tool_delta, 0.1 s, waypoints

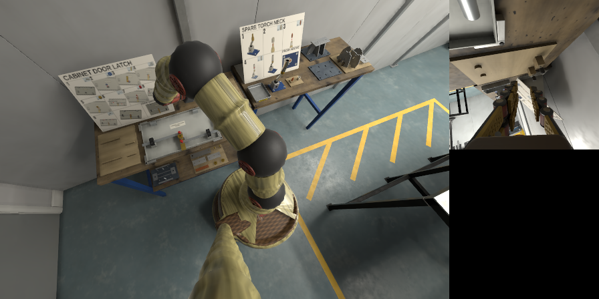R -92 644 650, 65 46 61, -55 -28 79, 24. Base. Camera 755, 0 92 39, 100 0 0

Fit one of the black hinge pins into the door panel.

R501532517499488484500 B500499500
